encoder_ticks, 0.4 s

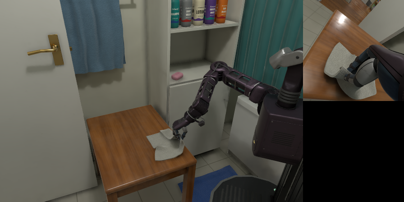R joints 103 36 -117 125 -132 56 -100, 457 -28 585, 1 0 -100, 90 43 1, 3, tips 14 22 104, 17 37 104, 4 38 105, -11 38 102, -24 40 92. Torso joints 299. Camera 239 829 1299, 34 -80 -49, -92 -38 -2
3225,2455,721,3467,552,2681,915,3,14,22,104,17,37,104,4,38,105,-11,38,102,-24,40,92,299

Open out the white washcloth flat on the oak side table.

3147,2492,671,3525,405,2653,922,0,14,34,101,17,32,101,4,36,104,-10,39,102,-23,40,92,298
